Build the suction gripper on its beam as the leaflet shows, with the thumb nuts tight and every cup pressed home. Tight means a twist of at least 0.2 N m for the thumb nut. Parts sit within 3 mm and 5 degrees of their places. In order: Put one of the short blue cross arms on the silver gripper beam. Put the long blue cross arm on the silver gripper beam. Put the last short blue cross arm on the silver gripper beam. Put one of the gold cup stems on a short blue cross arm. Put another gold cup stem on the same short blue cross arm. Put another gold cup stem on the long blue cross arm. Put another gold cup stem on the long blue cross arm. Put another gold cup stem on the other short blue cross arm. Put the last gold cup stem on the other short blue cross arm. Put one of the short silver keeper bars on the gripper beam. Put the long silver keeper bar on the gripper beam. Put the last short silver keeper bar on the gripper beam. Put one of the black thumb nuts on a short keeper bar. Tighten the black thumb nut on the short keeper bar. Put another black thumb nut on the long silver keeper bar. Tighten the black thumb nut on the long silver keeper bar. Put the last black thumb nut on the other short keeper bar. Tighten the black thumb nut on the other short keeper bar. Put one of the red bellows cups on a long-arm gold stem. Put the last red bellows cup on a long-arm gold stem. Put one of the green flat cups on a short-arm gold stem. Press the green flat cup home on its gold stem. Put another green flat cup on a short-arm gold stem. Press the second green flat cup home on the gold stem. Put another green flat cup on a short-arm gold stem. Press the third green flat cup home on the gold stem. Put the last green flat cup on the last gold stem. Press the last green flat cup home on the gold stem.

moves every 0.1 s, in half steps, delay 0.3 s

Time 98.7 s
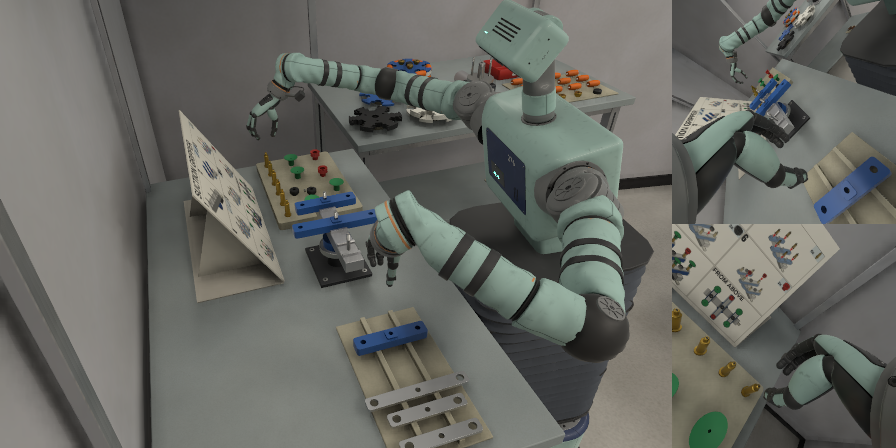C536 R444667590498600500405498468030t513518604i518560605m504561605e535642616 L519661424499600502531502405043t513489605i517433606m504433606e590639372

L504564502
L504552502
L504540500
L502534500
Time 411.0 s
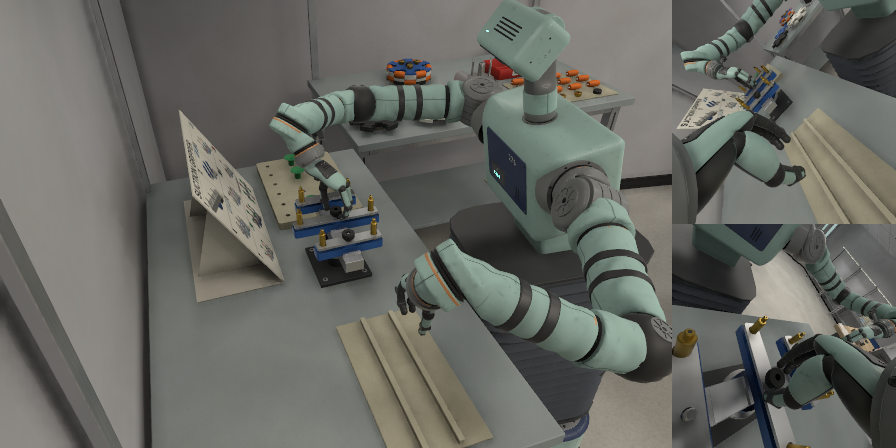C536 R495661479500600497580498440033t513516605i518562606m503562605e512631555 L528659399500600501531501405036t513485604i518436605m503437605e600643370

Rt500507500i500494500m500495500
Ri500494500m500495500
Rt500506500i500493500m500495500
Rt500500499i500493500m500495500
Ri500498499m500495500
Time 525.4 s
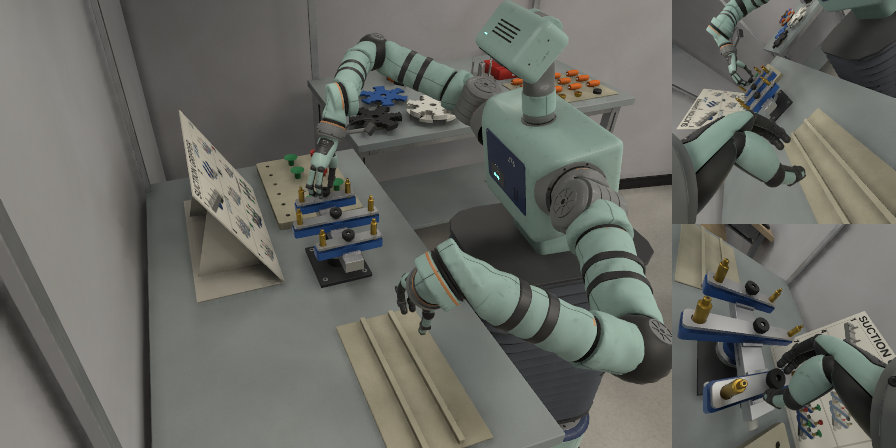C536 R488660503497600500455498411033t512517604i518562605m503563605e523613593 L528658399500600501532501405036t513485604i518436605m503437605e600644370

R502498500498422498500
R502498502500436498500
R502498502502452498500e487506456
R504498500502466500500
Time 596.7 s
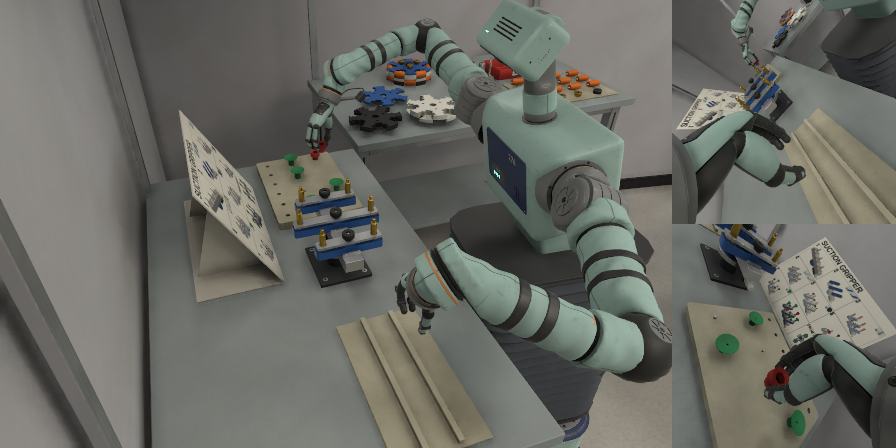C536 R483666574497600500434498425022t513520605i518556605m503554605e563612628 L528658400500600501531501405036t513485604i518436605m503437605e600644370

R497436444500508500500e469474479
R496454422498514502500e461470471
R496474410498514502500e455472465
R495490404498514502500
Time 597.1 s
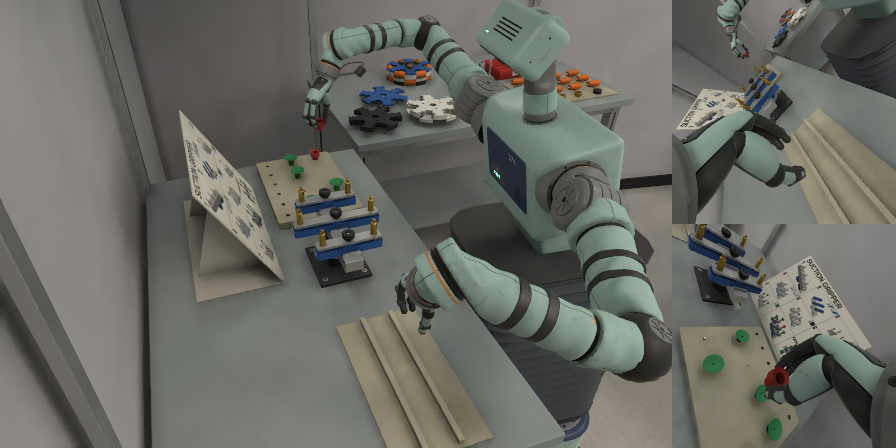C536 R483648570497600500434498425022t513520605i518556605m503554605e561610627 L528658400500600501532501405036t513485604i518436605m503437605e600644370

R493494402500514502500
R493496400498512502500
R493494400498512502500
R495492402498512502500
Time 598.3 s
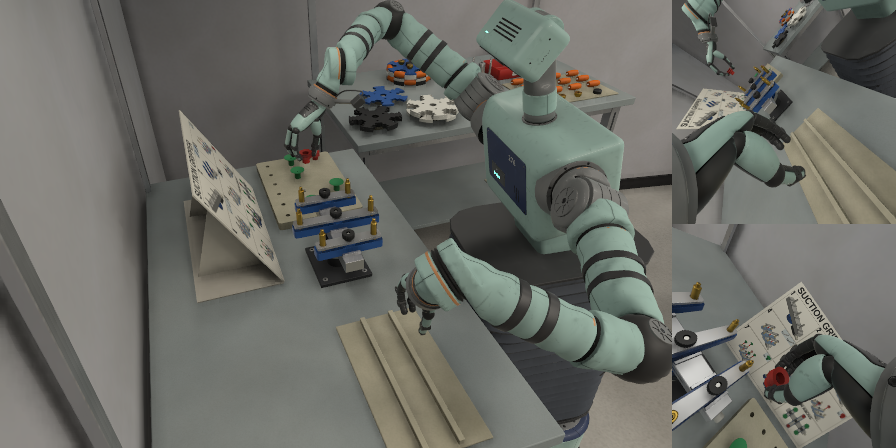C536 R478641507495600500414496449022t513520605i518555605m503554605e531590586 L528659399500600501531501405036t513485604i518436605m503437605e600644370

R496500432498510502500e496496420
R497506446498508504500
R499518468498504502500
R500526488
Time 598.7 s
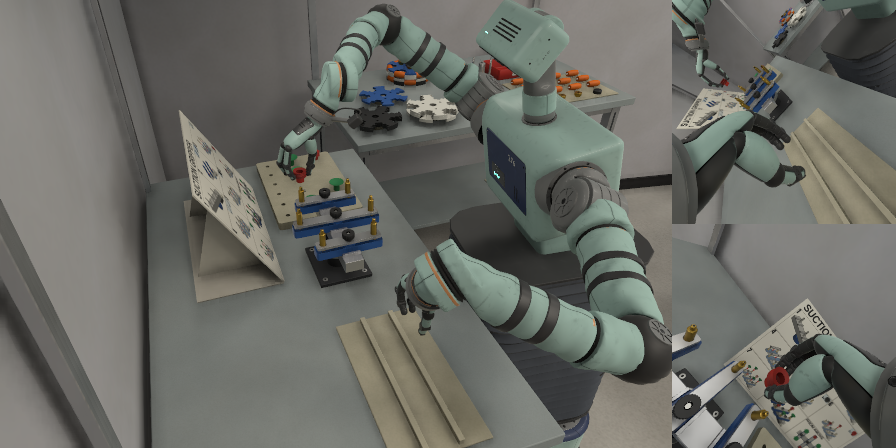C536 R476641487494600501410495457022t513520605i518555605m503554605e527587565 L528659399500600501531501405036t513485604i518436605m503437605e600644370

R500522500
R502518502
R502514502
R502510502
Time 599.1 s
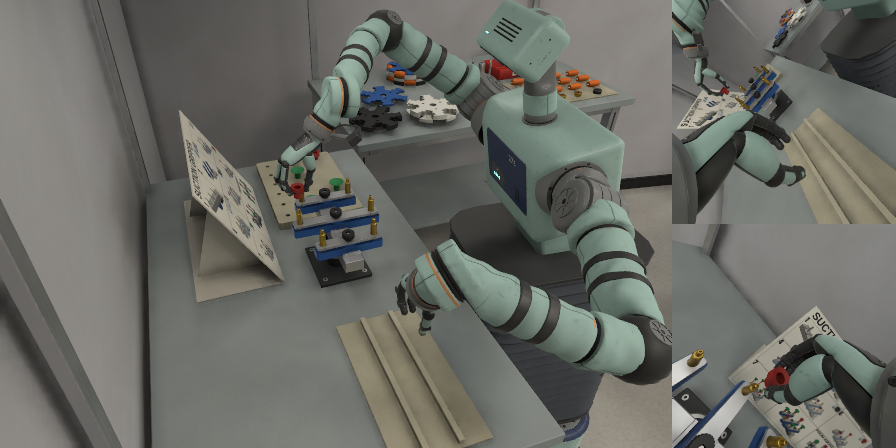C536 R476645479493600500408494461022t513520605i518555605m503554605e526589556 L528659399500600501532501405036t513485604i518436605m503437605e600644370

hold
hold
hold
hold
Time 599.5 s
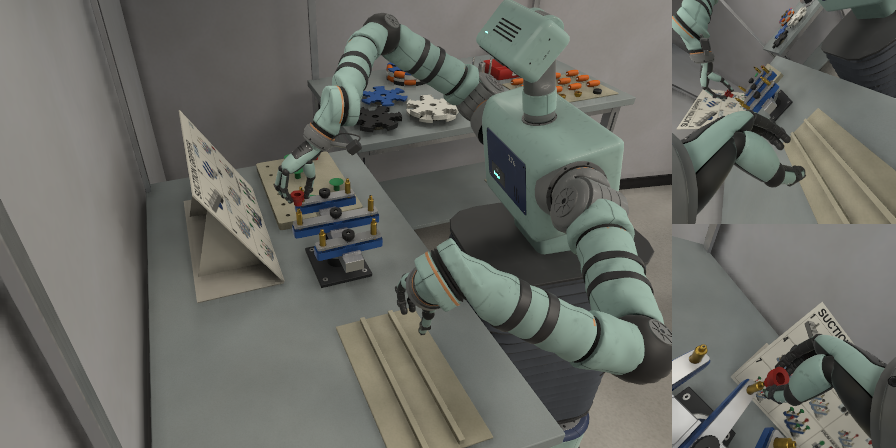C536 R475649478493600500408494461022t513520605i518555605m503554605e525590555 L528659399500600501531501405036t513485604i518436605m503437605e600644370

hold
hold
hold
R502498504
R502498506
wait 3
R502498500
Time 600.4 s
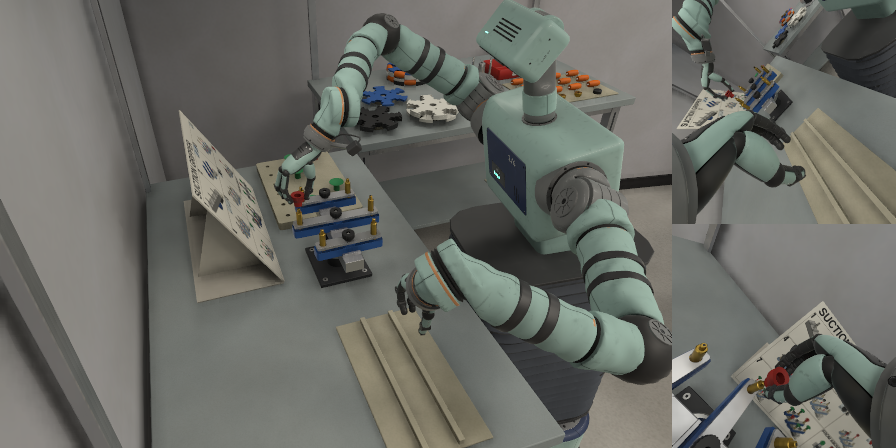C536 R475649479493600500408494461022t513520605i518555605m503554605e525590556 L528659399500600501531501405036t513485604i518436605m503437605e600644370

R502500500
R502500500500502498500
R502502500
R502502500502500498500
R504500500
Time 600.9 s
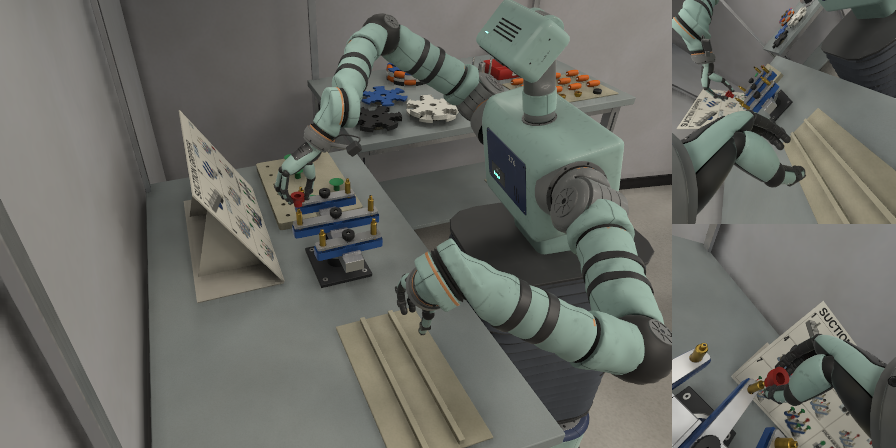C536 R475649478493600500408494461022t513520605i518555605m503554605e525590555 L528659399500600501531501405036t513485604i518436605m503437605e600644370

hold
hold
hold
hold
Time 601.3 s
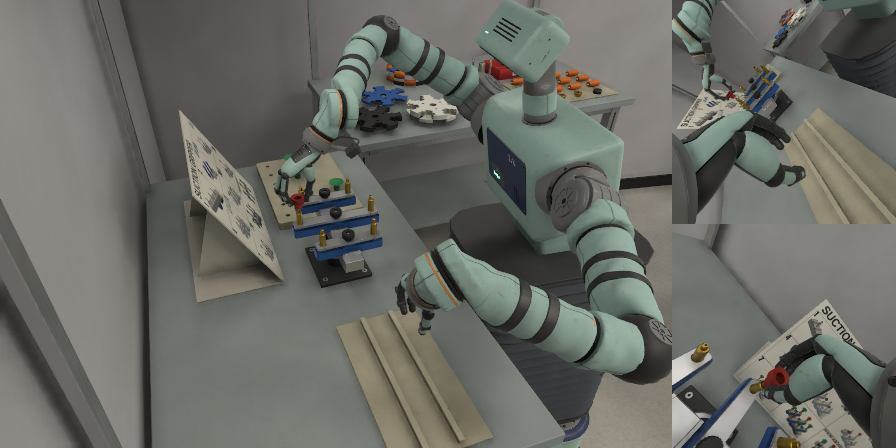C536 R476650478495600501408496461022t513520605i518555605m503554605e525591554 L528659399500600501531501405036t513485604i518436605m503437605e600644370

hold
R500500504
R500502504
R502502502
R502502502
R502502504
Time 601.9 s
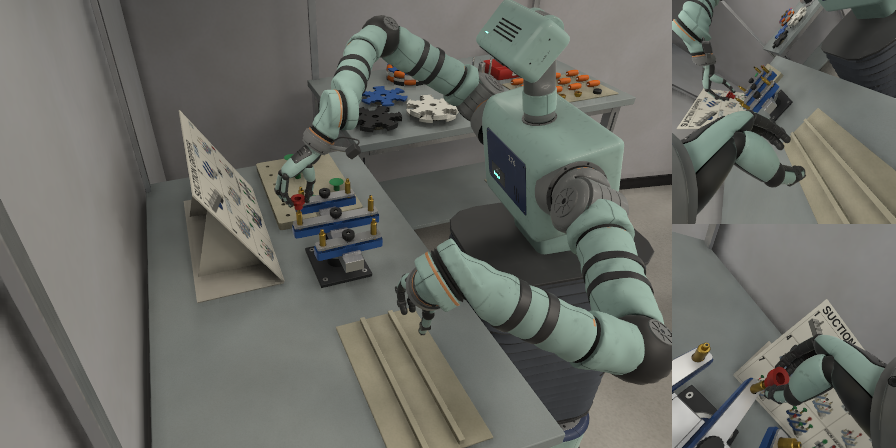C536 R475650478495600501408496461022t513520605i518555605m503554605e525591554 L528659399500600501531501405036t513485604i518436605m503437605e600644370

R502502504
hold
R504500502
hold
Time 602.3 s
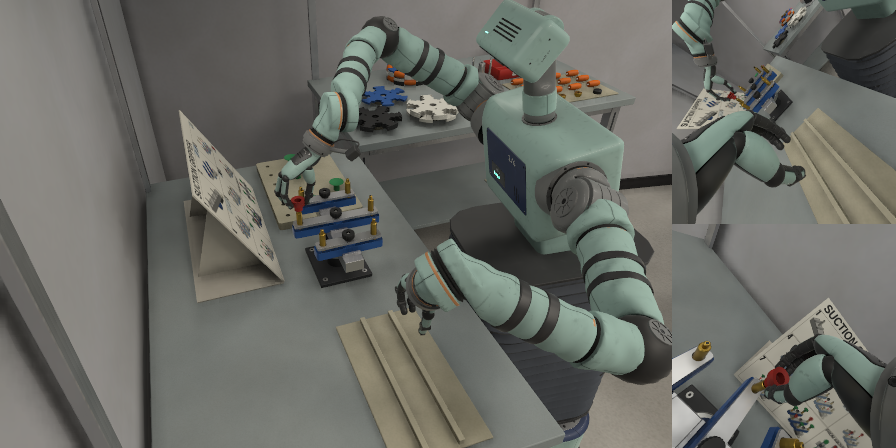C536 R475652478495600501408495461022t513520605i518555605m503554605e524591554 L528659399500600501531501405036t513485604i518436605m503437605e600644370

R502498502
hold
hold
hold
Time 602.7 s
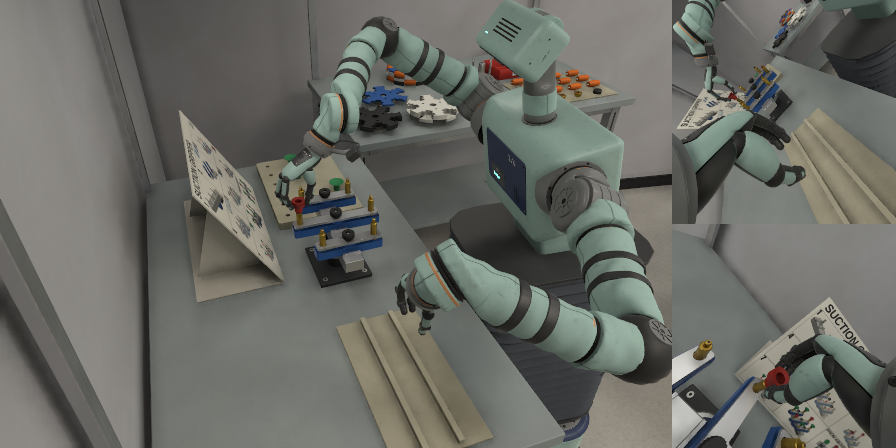C536 R476652478495600501408496461022t513520605i518555605m503554605e524591554 L528659399500600501531501405036t513485604i518436605m503437605e600644370

Rt501511497i500497499m500498499
Rt501518495i499492498m500496499
Rt502524492i499488496m501493497
Rt502525491i499485495m501491497
Rt502525491m501491496
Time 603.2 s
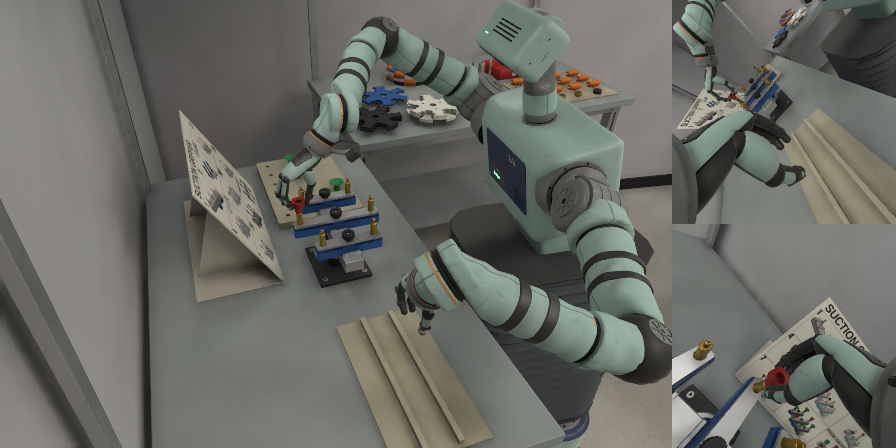C536 R476652478495600501408496461021t513522605i518556605m503555605e524591554 L528659399500600501531501405036t513485604i518436605m503437605e600644370

Ri499484495
R502500504t502525491
hold
R502502502
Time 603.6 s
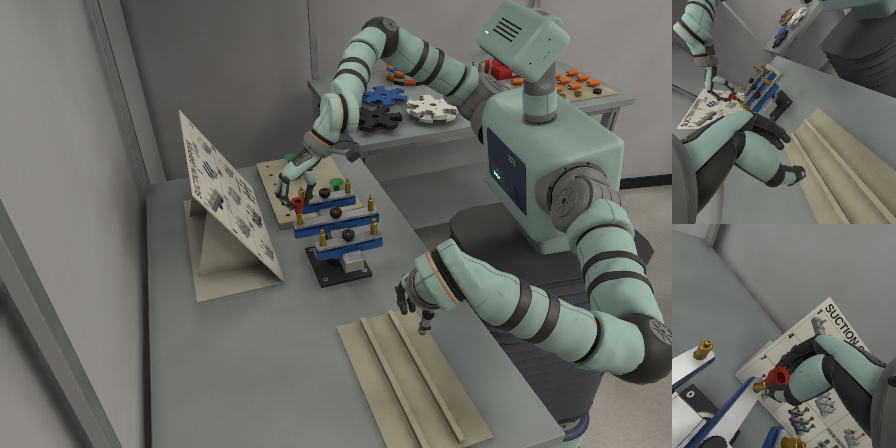C536 R476652478495600501408496461020t513522605i517556605m503554605e524591554 L528659399500600501531501405036t513485604i518436605m503437605e600644370

R502502502t502524492i500486495
R502502502
R500502504t502523492m500492497
R502504504
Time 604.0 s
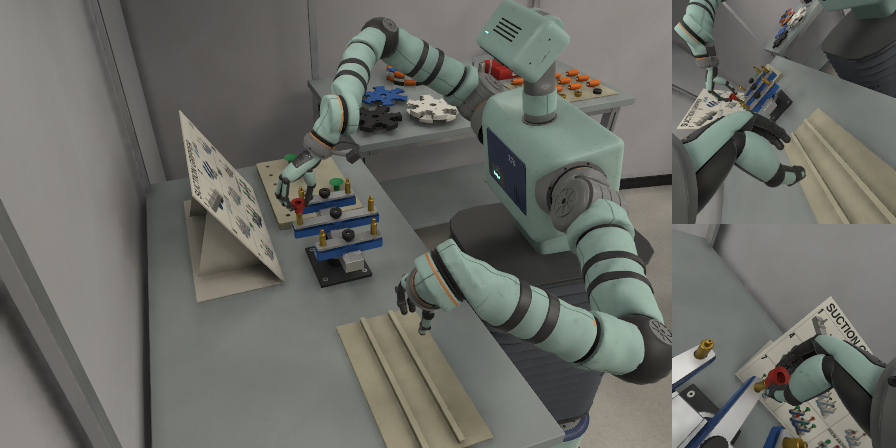C536 R476653478495600501408496461020t513522605i517556605m503554605e524592554 L528659399500600501531501405036t513485604i518436605m503437605e600644370

R502504502i499487496
R500504502
hold
hold
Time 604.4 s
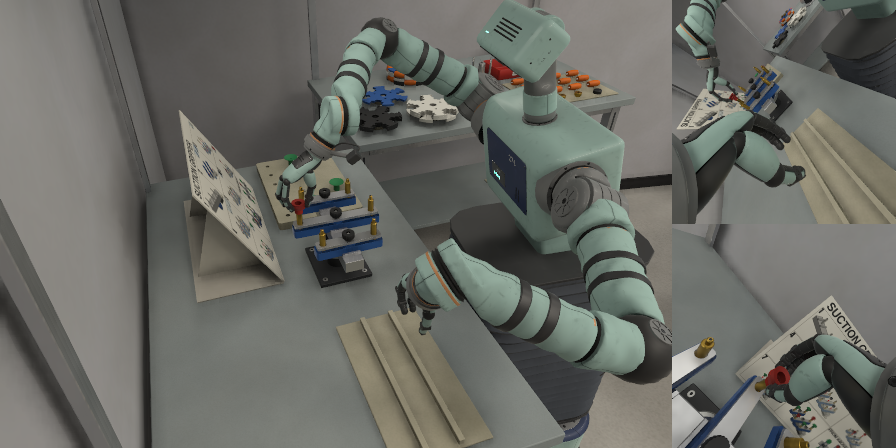C536 R476653478494600501408495461020t513522605i518555605m503554605e524592554 L528658399500600501531501405036t513485604i518436605m503437605e600644370

hold
R500506504
R500508502
R500510502
hold
R500510502
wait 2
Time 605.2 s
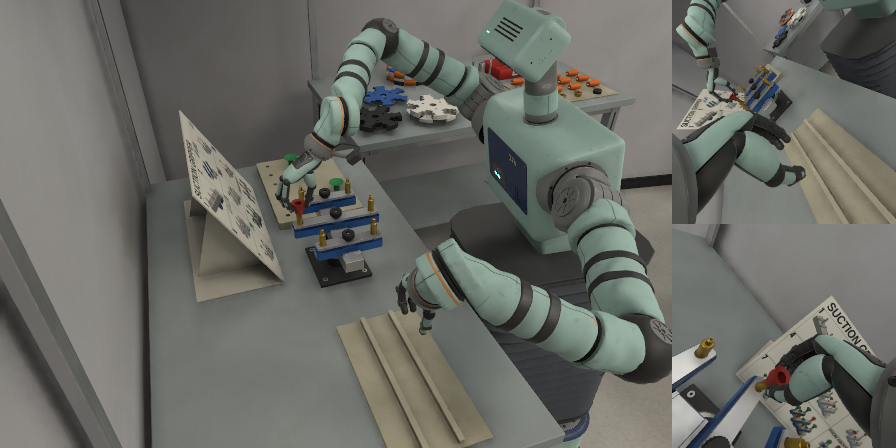C536 R476654478494600501408495461020t513522605i518555605m503554605e524592554 L528658399500600501531501405036t513485604i518436605m503437605e600644370

R500508502t501520494i500489497m501494498
R500504502t501516496i500491498m501495499
Rt501514496i500493498m501496499
R502502502t500512497i499494498
R502500504t500511498i499495499m500496499
R502498502m500497499
R502496502t500510498i500495499
R502496504
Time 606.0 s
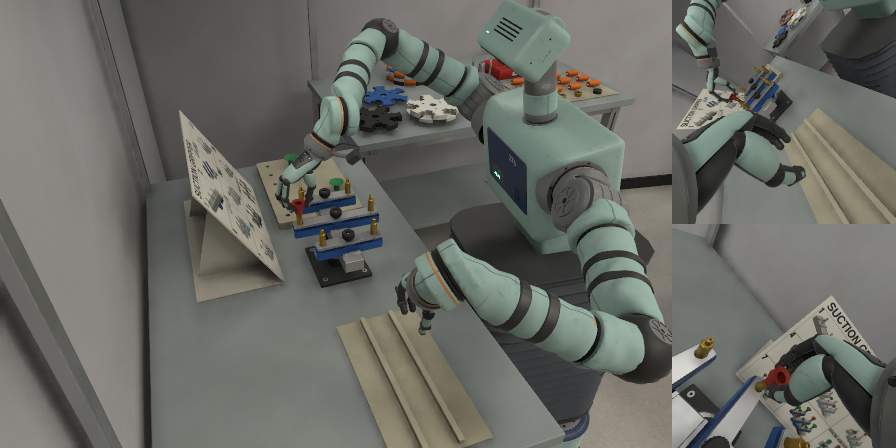C536 R476654478495600501408495461021t512522605i518556605m503555605e524592554 L528659399500600501531501405036t513485604i518436605m503437605e600644370

R500496504t500509498i500496499
R500494502
Rt500509498
hold
hold
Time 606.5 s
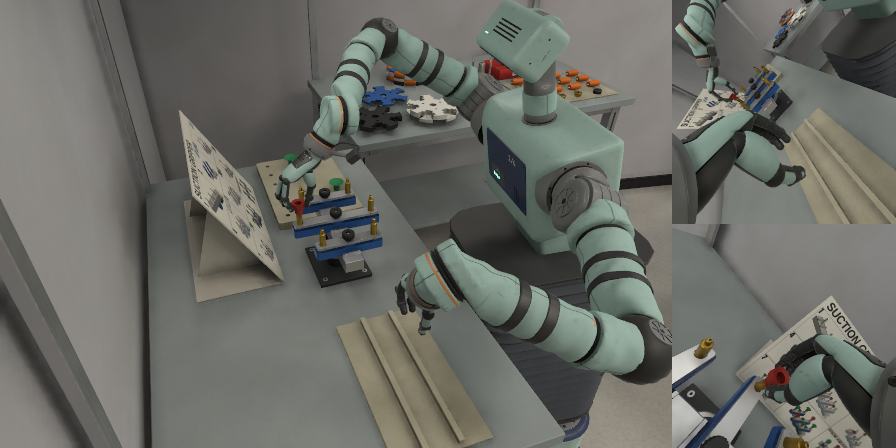C536 R476653478495600501408496461021t513521605i518556605m503555605e524592554 L528659399500600502532501405036t513485604i518436605m503437605e600644370

R502494504
hold
R502492504
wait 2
Rt500507498i499497499m500497499
Rt500502500i500499500m500499500
Rt500499500i500501500m500501500
Rt500499500i500501500m500501500
R502496502t500498500i500502500m500502500
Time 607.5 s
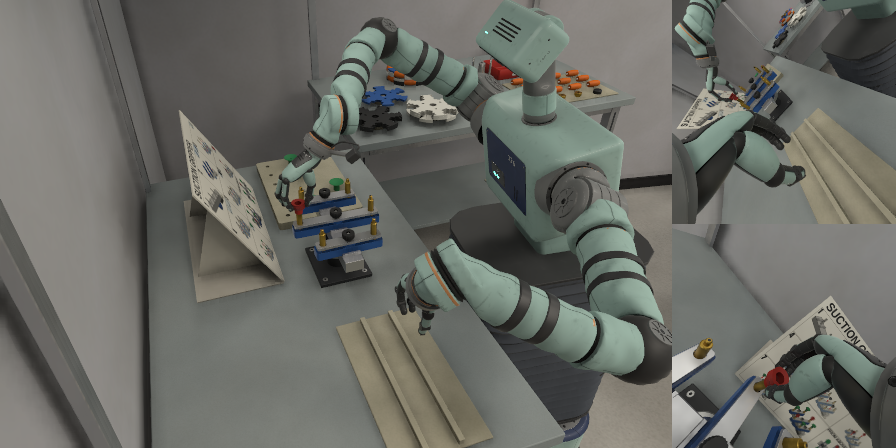C536 R476653478495600501408496461022t513521605i518556605m503555605e524592554 L528659399500600501531501405036t513485604i518436605m503437605e600644370

Rt500498500i500502500m500503500
Rt500495500i500505500m500506500
Rt500493499i500508500m500509500
Rt500495499i500506500
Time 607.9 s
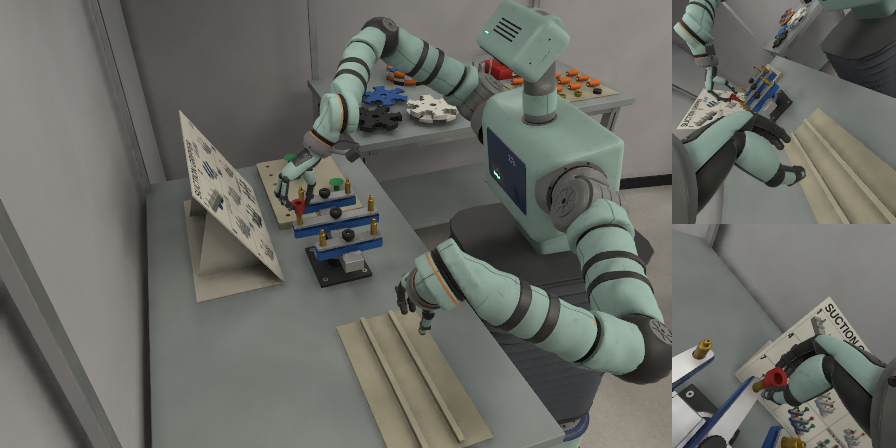C536 R475652478495600501408495461026t513519605i518558605m503557606e524592554 L528658399500600501531501405036t513485604i518436605m503437605e600644370

hold
hold
Rm501500500
hold
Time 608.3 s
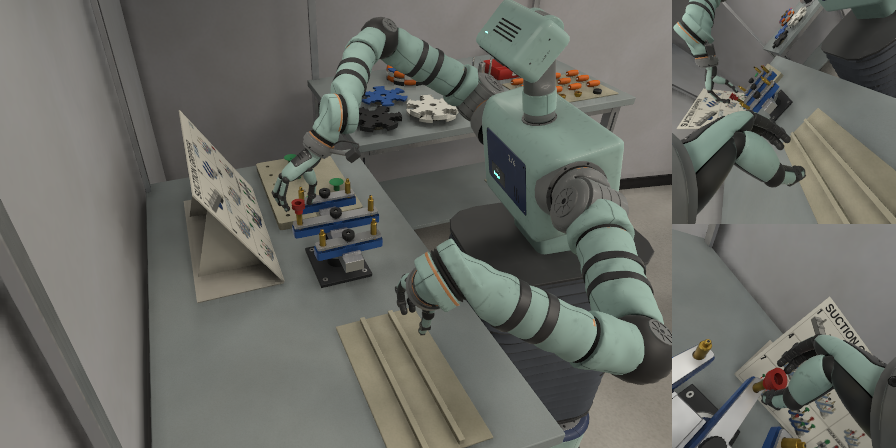C536 R475652478495600501408496461040t513513605i518565606m503565606e524592554 L528659399500600501531501405036t513485604i518436605m503437605e600644370

hold
R502490504
R502480504t500501500
R504466504
R504458512
R503466538500498500500
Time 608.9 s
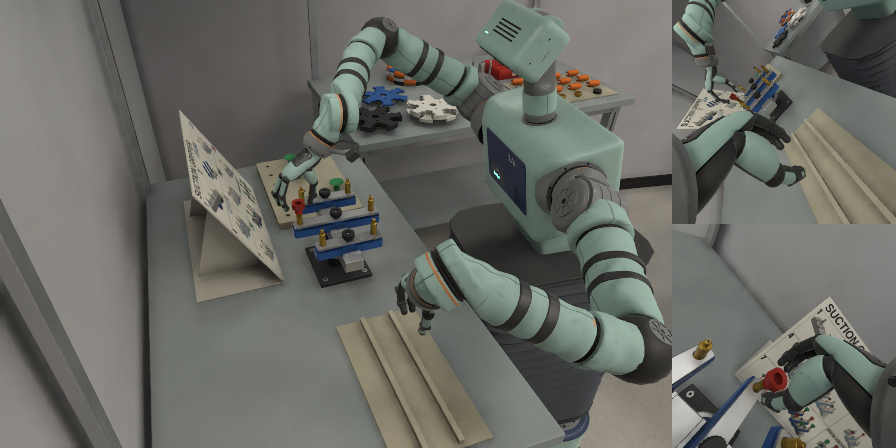C536 R475652478495600501408496461041t513512604i518566606m504566606e524591554 L528659399500600501531501405036t513485604i518436605m503437605e600644370

R502478566
R500490588500498498500e508496578
R501498600500496498500e512502588
R503502606e514510594
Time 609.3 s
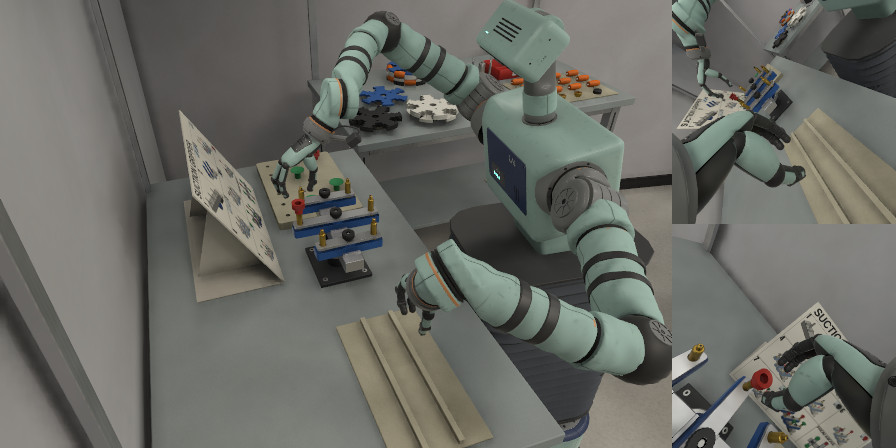C536 R476645482495600501408495461040t513513604i518566606m504566606e526589559 L528659399500600502531502405036t513485604i518436605m503437605e600644370

R503504608500496498500e518516594
R503502608
R503504608502496498500
R503504606502496498500
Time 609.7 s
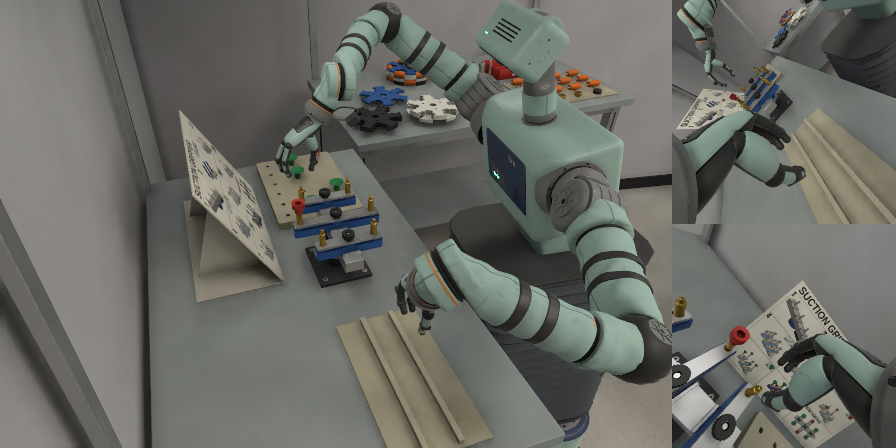C536 R476645502495600500409495459040t513513604i518566606m504566606e529589578 L528659399500600502531501405036t513485604i518436605m503437605e600644370

R503504606502496498500
R503502606
R501500608500496500500
R503500608500496498500
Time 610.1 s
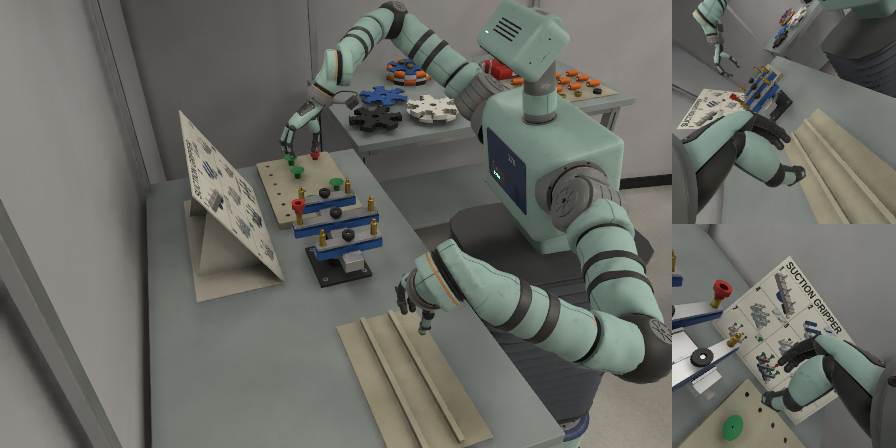C536 R476646525495600500410496456040t513513604i518566606m504566606e536594599 L528659399500600502531502405036t513485604i518436605m503437605e600644370

R503500606502496498500
R503500602
R503498600500498500500
R505500600500496498500
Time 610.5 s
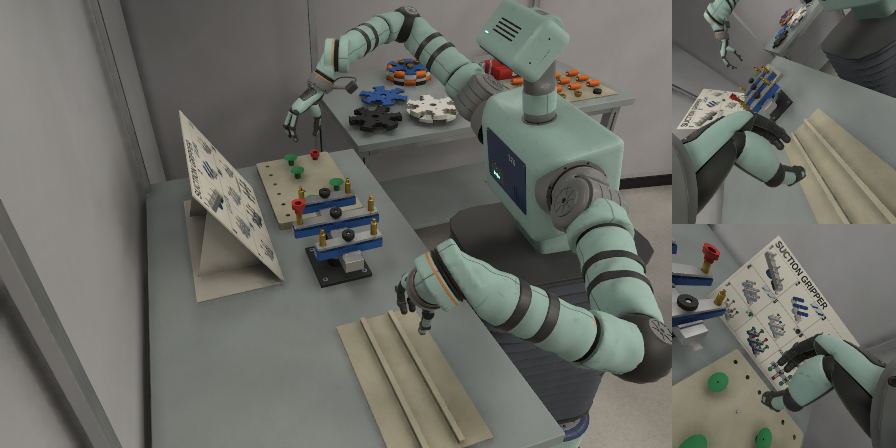C536 R476646548496600500412496453040t513513604i518566606m504566606e547601615 L528658399500600502531501405036t513485604i518436605m503437605e600644370

R505502602502496498500
R505506600502496500500
R503512596
R502524588500498498500
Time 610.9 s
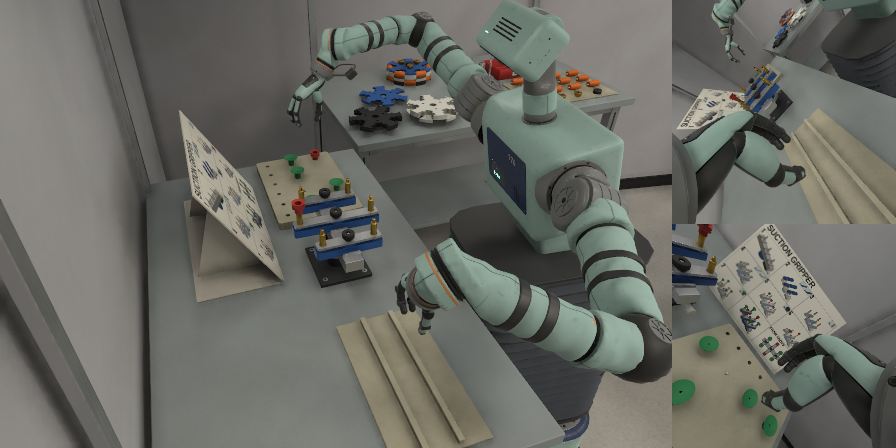C536 R477647573497600500413497450040t513513604i518566606m504566606e561609626 L528658400500600501531501405036t513485604i518436605m503437605e600644370

R502538576500498498500
R501552554502498500500
R503562532
R502566514
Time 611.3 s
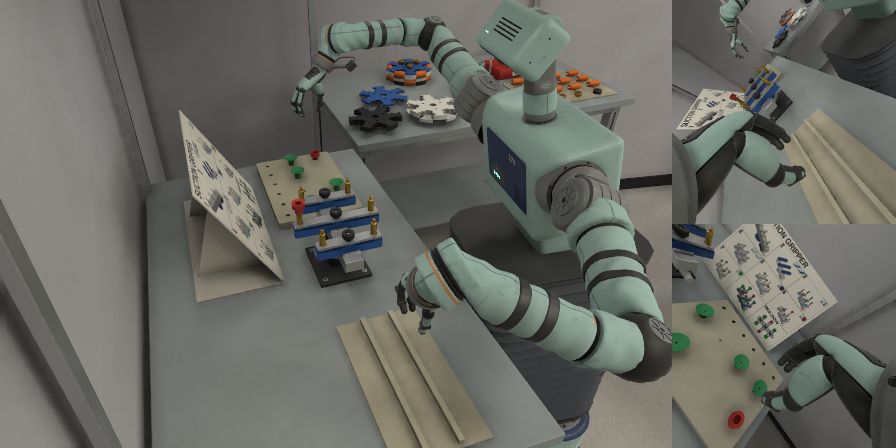C536 R477651592497600500414497448040t513513604i518566606m504566606e567612629 L528658400500600501531501405036t513485604i518436605m503437605e600644370

R504566504
R506560500
R504554500
R502542500
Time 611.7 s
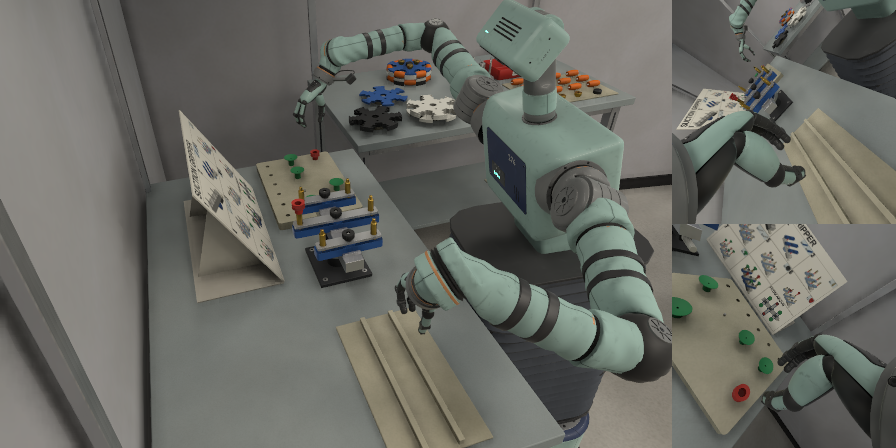C536 R477666600497600500415498448040t513513604i518566606m504566606e568614630 L528658400500600501532501405036t513485604i518436605m503437605e600644370

R502532498
R504524498
R504520500
R504520500
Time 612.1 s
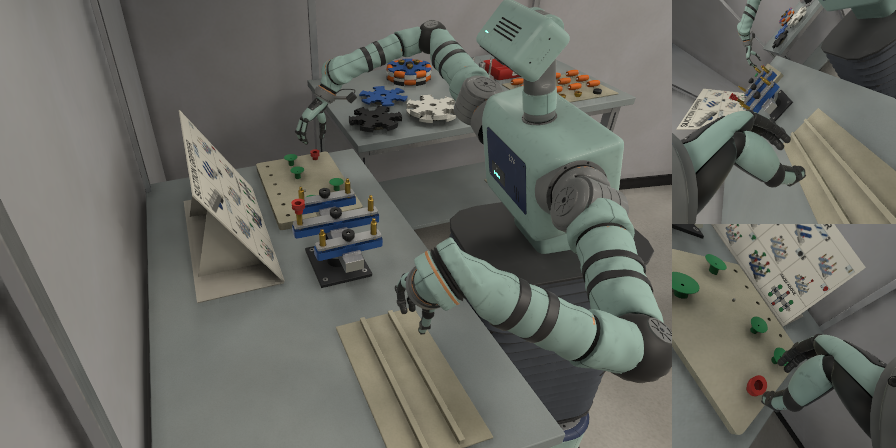C536 R477678600497600501415498448040t513513604i518566606m504566606e566614630 L528658400500600501531501405036t513485604i518436605m503437605e600644370

R502520498
R502518498
R500512500
R502504502
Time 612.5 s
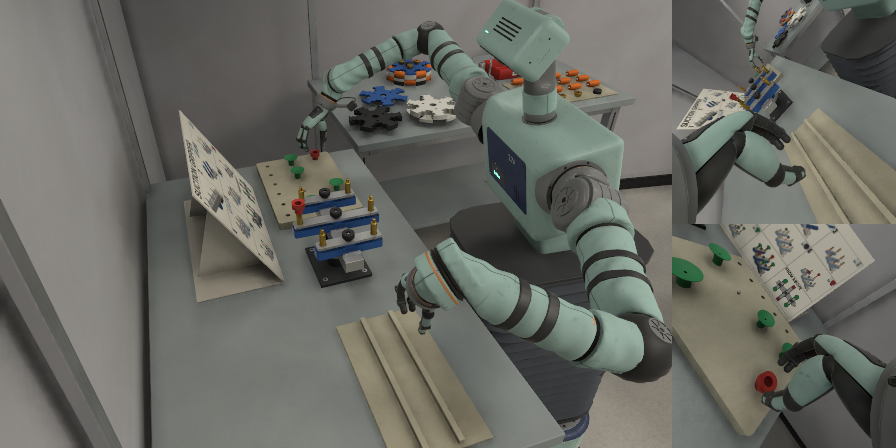C536 R477683600497600500415498448040t513513604i518566606m504566606e565615630 L528658400500600501531501405036t513485604i518436605m503437605e600644370

hold
hold
hold
hold
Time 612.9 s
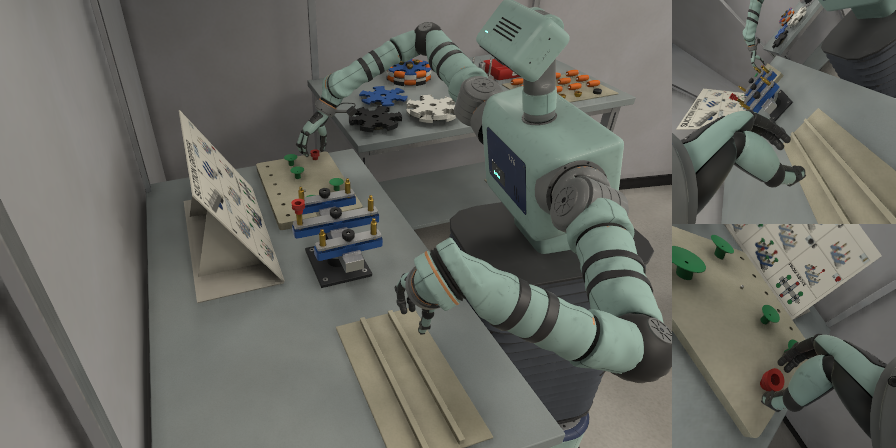C536 R477686600497600501415498448040t513513604i518566606m504566606e564615629 L528658400500600501531501405036t513485604i518436605m503437605e600644370

hold
hold
R502498496
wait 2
R502496500
hold
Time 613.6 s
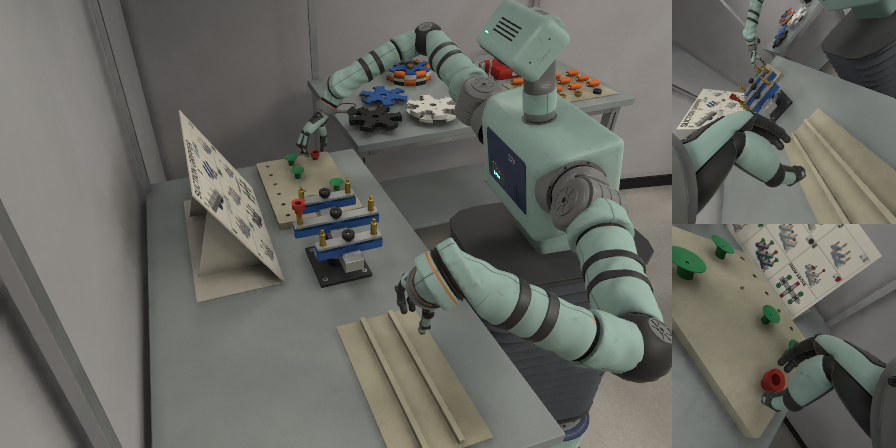C536 R477686600497600501415498448040t513513604i518566606m504566606e564615629 L528658400500600501531501405036t513485604i518436605m503437605e600644370

hold
R502498500
R502502500
R504504502
R504504502
R504504500
R504502500
